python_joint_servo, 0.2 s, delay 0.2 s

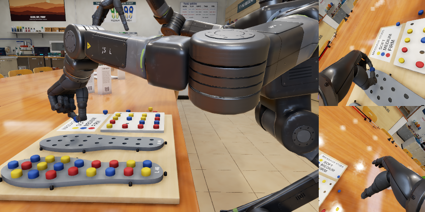R joints 112 27 -64 86 -113 102 -129, 583 -117 322, 0 0 -100, 100 0 0, 96, tips 15 -12 123, 21 106 124, 4 106 125, -13 107 122, -28 104 102. L joints 80 49 -66 91 78 -62 -1, 597 212 56, 0 0 -100, -78 63 0, 5, tips 17 -31 106, 19 -58 109, 7 -45 62, -10 -43 56, -22 -42 51. Torso joints 180. Camera 346 770 230, 6 -97 -22, -100 -6 1
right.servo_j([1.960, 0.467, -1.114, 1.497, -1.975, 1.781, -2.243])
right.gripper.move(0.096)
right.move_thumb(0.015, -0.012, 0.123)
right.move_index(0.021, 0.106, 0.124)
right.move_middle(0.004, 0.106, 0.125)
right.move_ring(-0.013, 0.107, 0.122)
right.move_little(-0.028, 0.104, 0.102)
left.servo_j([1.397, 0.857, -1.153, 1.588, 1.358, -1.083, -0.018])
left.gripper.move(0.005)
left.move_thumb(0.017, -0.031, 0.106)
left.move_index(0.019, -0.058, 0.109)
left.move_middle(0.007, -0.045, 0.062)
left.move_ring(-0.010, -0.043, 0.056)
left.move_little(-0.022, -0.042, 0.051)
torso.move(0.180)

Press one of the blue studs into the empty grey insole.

right.servo_j([1.961, 0.467, -1.113, 1.497, -1.974, 1.782, -2.243])
left.servo_j([1.416, 0.799, -1.120, 1.324, 1.449, -1.092, -0.255])
left.gripper.move(0.000)
left.move_thumb(0.016, -0.033, 0.105)
left.move_index(0.020, -0.049, 0.104)
left.move_ring(-0.011, -0.042, 0.056)
